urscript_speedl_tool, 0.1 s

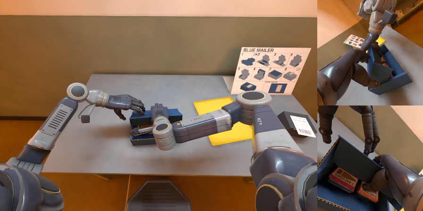R -15 542 334, -4 95 30, -11 -31 95, 64, tips 15 8 124, 21 87 126, 4 86 126, -13 86 122, -28 89 109. L -119 496 319, 34 94 3, -93 34 -9, 85, tips 15 3 124, 21 -97 125, 4 -96 125, -13 -97 121, -27 -97 106. Base. Head 0 53. Camera 657, 0 80 61, 100 0 0

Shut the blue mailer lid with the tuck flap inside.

speedl(in_tool([0.009, 0.025, -0.079, 0.00, 0.00, 0.00]), a=5) # right
rq_move(136) # right
set_thumb([0.000, 0.000, 0.000]) # right
set_index([0.000, 0.000, 0.000]) # right
set_middle([0.001, 0.001, -0.009]) # right
set_ring([0.000, 0.000, 0.000]) # right
set_little([0.000, 0.000, 0.000]) # right
speedl(in_tool([-0.005, 0.000, 0.002, 0.00, 0.00, 0.00]), a=5) # left
rq_move(32) # left
set_thumb([0.000, 0.000, 0.000]) # left
set_index([0.000, 0.000, 0.000]) # left
set_middle([0.000, 0.000, 0.000]) # left
set_ring([0.000, 0.000, 0.000]) # left
set_little([0.000, 0.000, 0.000]) # left
set_base([0.000, 0.000, 0.00])
set_head([0.00, 0.00])
